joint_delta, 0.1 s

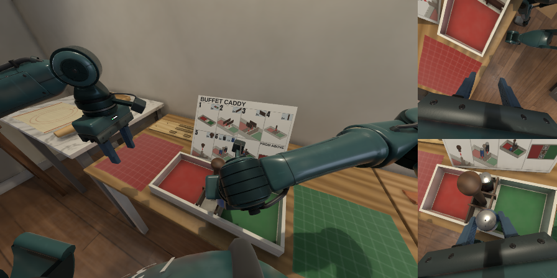R joints 96 14 -96 130 -118 89 -76, 346 16 146, 48 12 -87, 24 -97 0, 47. L joints 106 73 -83 124 106 -105 -37, 344 302 242, 0 0 -100, -100 0 0, 51. Torso joints 339. Base. Camera 114 17 500, 78 16 -61, 20 -98 0

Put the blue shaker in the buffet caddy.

R494457498462495500506494 B500500500
